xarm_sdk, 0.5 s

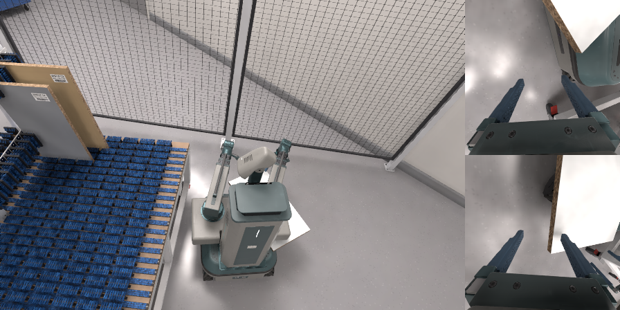R 424 -283 282, -29 34 -90, -36 83 43, 80. L 418 63 268, -28 9 -96, -93 23 29, 80. Camera -801 306 2076, 60 -14 -79, -10 -99 10
right.set_servo_cartesian([423.9, -282.7, 281.7, 154.4, -6.5, -153.2])
right.set_gripper_position(848)
left.set_servo_cartesian([418.2, 63.1, 267.7, 162.9, 1.0, -104.4])
left.set_gripper_position(845)

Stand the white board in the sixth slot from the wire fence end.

right.set_servo_cartesian([410.3, -254.1, 280.4, 155.2, -6.3, -153.8])
left.set_servo_cartesian([393.8, 52.6, 267.6, 162.8, 1.5, -103.9])
